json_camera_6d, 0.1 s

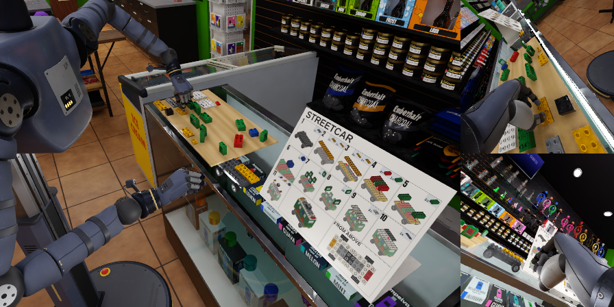R -79 89 915, 77 18 61, 45 -84 -32, 0, tips 21 44 80, 17 48 125, 6 43 74, -10 40 66, -22 39 60. L -219 -210 1404, 0 82 58, -59 -47 66, 8, tips 15 -30 124, 15 -62 125, 6 -44 74, -10 -40 66, -21 -39 60. Base. Camera 674, 0 -82 -58
{"right": {"position": [-0.079, 0.089, 0.915], "rotation": [-0.449, -0.517, 0.729, 0.447, -0.836, -0.318], "gripper": 0.000, "thumb": [0.021, 0.044, 0.080], "index": [0.017, 0.048, 0.125], "middle": [0.006, 0.043, 0.074], "ring": [-0.010, 0.040, 0.066], "little": [-0.022, 0.039, 0.060]}, "left": {"position": [-0.219, -0.210, 1.404], "rotation": [-0.808, 0.338, -0.483, -0.589, -0.466, 0.660], "gripper": 0.008, "thumb": [0.015, -0.030, 0.124], "index": [0.015, -0.062, 0.125], "middle": [0.006, -0.044, 0.074], "ring": [-0.010, -0.040, 0.066], "little": [-0.021, -0.039, 0.060]}, "base": [0.000, 0.000, 0.000]}

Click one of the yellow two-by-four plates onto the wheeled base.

{"right": {"position": [-0.079, 0.089, 0.914], "rotation": [-0.449, -0.517, 0.728, 0.447, -0.836, -0.318], "gripper": 0.000, "thumb": [0.021, 0.045, 0.080], "index": [0.017, 0.047, 0.124], "middle": [0.006, 0.043, 0.074], "ring": [-0.010, 0.040, 0.066], "little": [-0.022, 0.039, 0.060]}, "left": {"position": [-0.219, -0.200, 1.410], "rotation": [-0.808, 0.340, -0.482, -0.590, -0.466, 0.659], "gripper": 0.008, "thumb": [0.015, -0.030, 0.124], "index": [0.015, -0.063, 0.125], "middle": [0.006, -0.043, 0.074], "ring": [-0.010, -0.041, 0.066], "little": [-0.021, -0.039, 0.060]}, "base": [0.000, 0.000, 0.000]}
